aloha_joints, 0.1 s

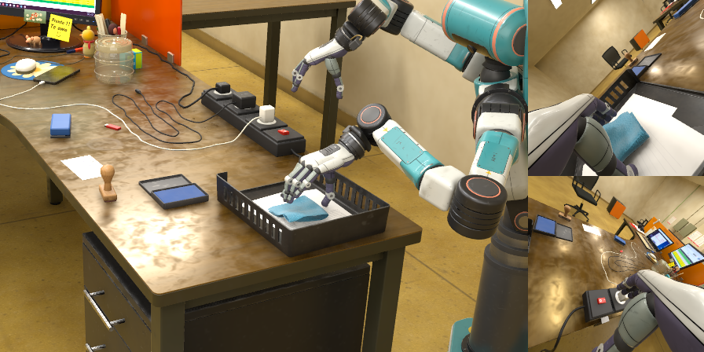R joints 127 14 -82 102 -105 97 -94, 547 80 170, 0 0 -100, 100 0 0, 93, tips 15 -10 122, 21 103 119, 4 105 123, -13 105 119, -28 101 98. L joints 11 81 12 139 37 -94 75, 489 412 37, 18 20 -96, -79 -56 -26, 84, tips 14 2 122, 21 -97 121, 4 -97 123, -13 -98 120, -28 -95 102. Torso joints 143. Camera 165 2120 858, 22 -89 -41, -96 -26 5
[0.193, 1.417, 0.212, 2.427, 0.642, -1.636, 1.311, 0.90, 0.014, 0.002, 0.122, 0.021, -0.097, 0.121, 0.004, -0.097, 0.123, -0.013, -0.098, 0.120, -0.028, -0.095, 0.102, 2.220, 0.237, -1.429, 1.784, -1.827, 1.699, -1.632, 1.00, 0.015, -0.010, 0.122, 0.021, 0.103, 0.119, 0.004, 0.105, 0.123, -0.013, 0.105, 0.119, -0.028, 0.101, 0.098, 0.143]

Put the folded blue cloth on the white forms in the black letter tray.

[0.200, 1.419, 0.218, 2.428, 0.665, -1.640, 1.306, 0.91, 0.015, 0.003, 0.122, 0.021, -0.097, 0.121, 0.004, -0.098, 0.123, -0.013, -0.098, 0.120, -0.028, -0.097, 0.101, 2.220, 0.238, -1.429, 1.786, -1.827, 1.700, -1.631, 1.00, 0.015, -0.010, 0.122, 0.021, 0.103, 0.119, 0.004, 0.105, 0.123, -0.013, 0.105, 0.119, -0.028, 0.101, 0.098, 0.143]
